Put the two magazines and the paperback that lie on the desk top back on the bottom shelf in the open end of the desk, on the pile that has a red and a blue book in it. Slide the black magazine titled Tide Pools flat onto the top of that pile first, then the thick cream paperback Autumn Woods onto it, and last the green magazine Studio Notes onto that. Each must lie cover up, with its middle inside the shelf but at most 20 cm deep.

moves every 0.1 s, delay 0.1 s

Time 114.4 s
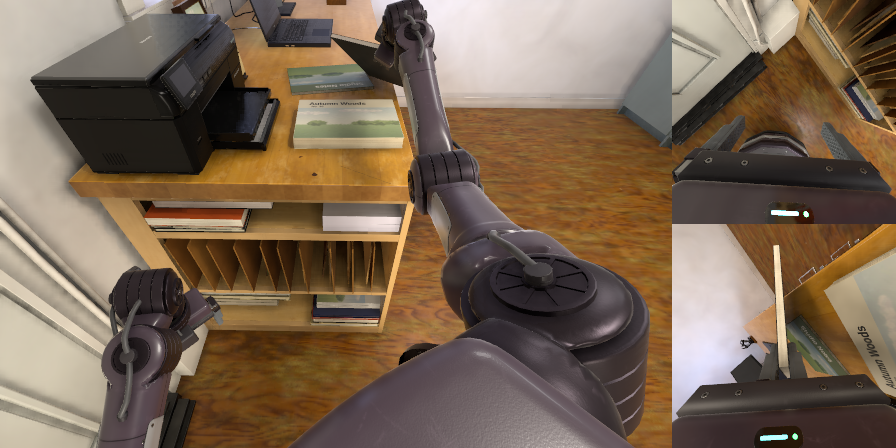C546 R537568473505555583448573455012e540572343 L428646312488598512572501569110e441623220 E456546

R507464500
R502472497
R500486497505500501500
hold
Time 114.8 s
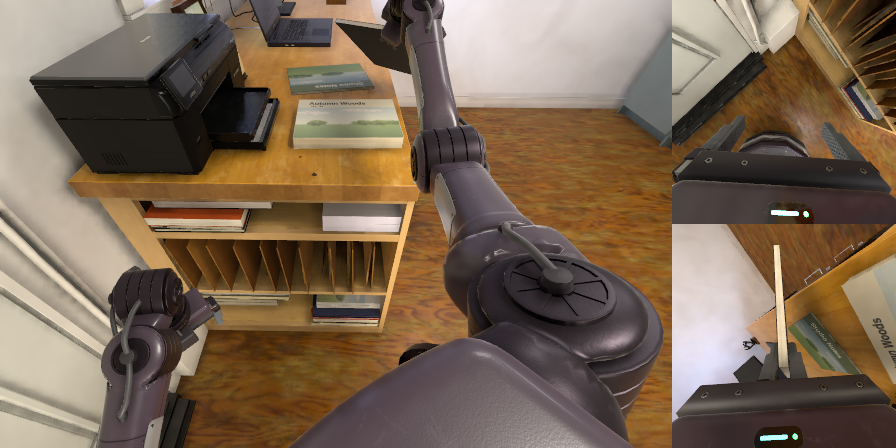C546 R539559473506555583448573456012e540566345 L428646312488598512572501569110e441623220 E456546

hold
hold
R500494498
R492495498504497497500
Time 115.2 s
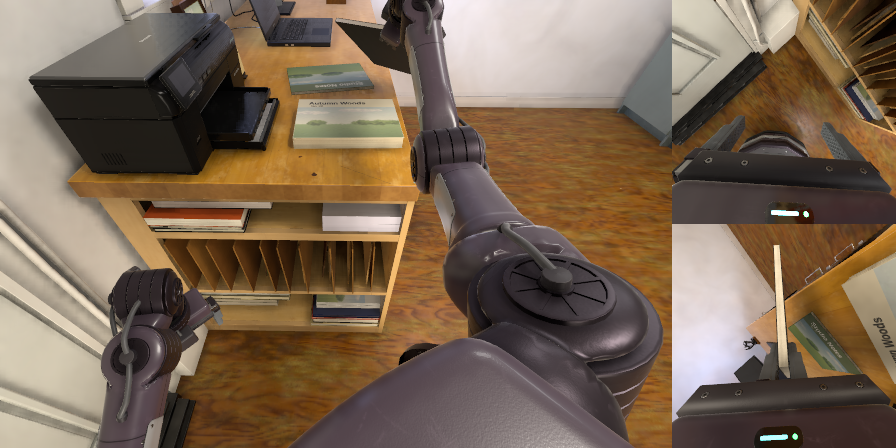C546 R539560474506555583448573456012e540566345 L428646311488598512572501569110e441623219 E456546

R478496498505492492500
R467496498506489488500
R464495498506488487500
R464495497506488487500
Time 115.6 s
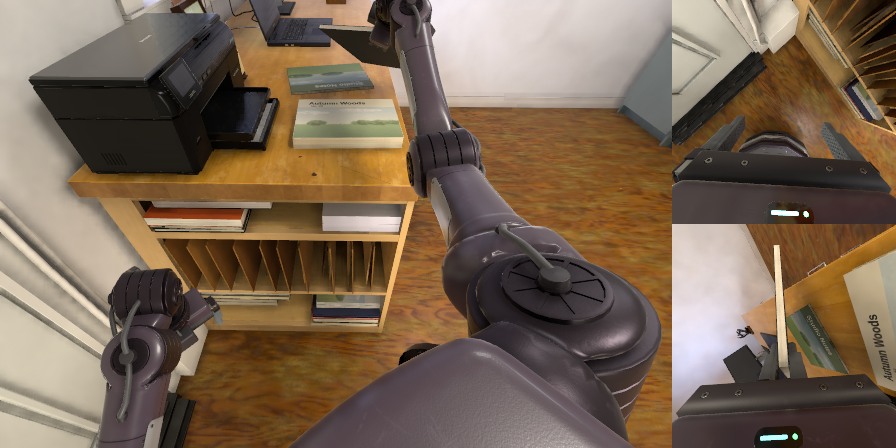C546 R526560474502551586467581452012e538568344 L428646311488598512572501569110e441623219 E456546

R465496497506488487500
R466496497506488488500
R466496497506488488500
R465495497506488488500
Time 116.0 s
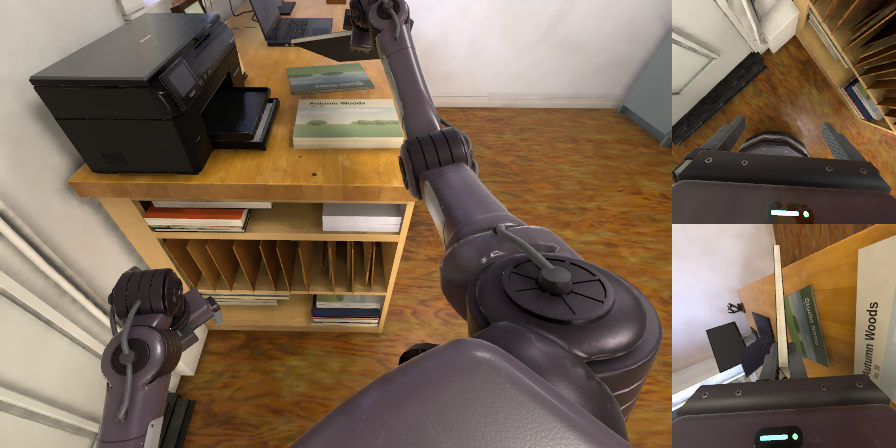C546 R511560474495548587494587452012e535568344 L428646311488598512572501569110e441623219 E456546

R465495497505488488500
R465496497505488488500
R465496497506488488500
R465496497506488488500
